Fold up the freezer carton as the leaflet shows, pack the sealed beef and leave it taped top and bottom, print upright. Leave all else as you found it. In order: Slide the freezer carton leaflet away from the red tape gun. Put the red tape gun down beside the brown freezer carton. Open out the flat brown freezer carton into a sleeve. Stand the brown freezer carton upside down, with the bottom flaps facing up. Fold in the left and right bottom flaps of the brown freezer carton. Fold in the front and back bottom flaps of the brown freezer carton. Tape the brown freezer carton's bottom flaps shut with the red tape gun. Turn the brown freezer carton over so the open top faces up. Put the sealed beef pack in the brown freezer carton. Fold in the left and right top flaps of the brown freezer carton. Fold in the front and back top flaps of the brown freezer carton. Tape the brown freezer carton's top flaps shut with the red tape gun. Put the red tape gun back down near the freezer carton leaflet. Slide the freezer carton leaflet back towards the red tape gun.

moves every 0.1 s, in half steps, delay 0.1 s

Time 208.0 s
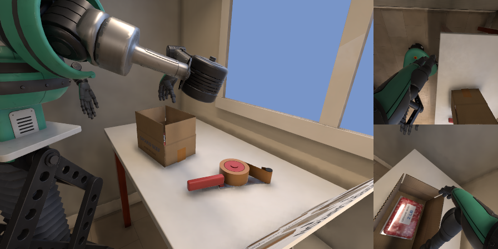C520 R478551462511599490441514579096t515474615i521619616m504620617r488620613l472616594e508516371 L382563501588535467538407502029t555396574i526357597m504347602r483358601l460377585e315537441

R509502513494416499500
R508502512494422499500 Lr500501500
R506500508497450499500 Lr500497496
hold
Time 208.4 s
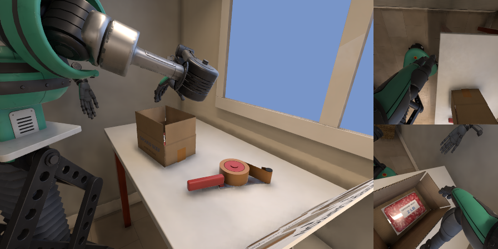C520 R480552464515599494408517534096t515474615i521619616m504620617r488620613l472616594e504517382 L382563501588535467538407502029t555396574i526357597m504347602r483360603l460377585e315537441

hold
R499500498500500500500
hold
R500500500
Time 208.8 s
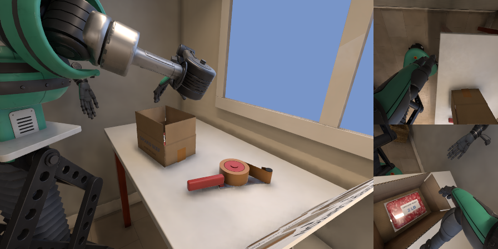C520 R480552464516599495406517531096t515474615i521619616m504620617r488620613l472616594e504517382 L382563501588535467538407501029t555396574i526357597m504347602r483358601l460377585e315537441

hold
hold
Lr500501500
R502500499 Lr499497496
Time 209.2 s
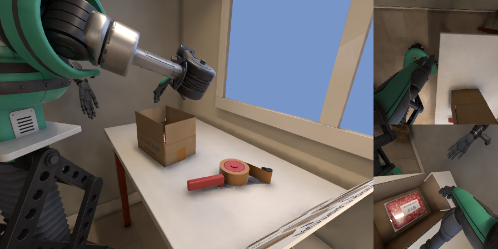C520 R480552465516599494406517531096t515474615i521619616m504620617r488620613l472616594e504517382 L382563501588535467538407502029t555396574i526357597m504347602r483359602l460377585e315537441

hold
hold
hold
Lr500497496 B500500497
B500500487
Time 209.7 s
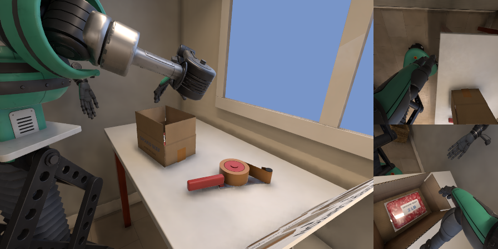C520 R480552465516599494407517531096t515474615i521619616m504620617r488620613l472616594e504517382 L382563501588535467538407502029t555396574i526357597m504347602r482358601l460377585e315537441

B500500473
B500500459
B499500447
B499500436
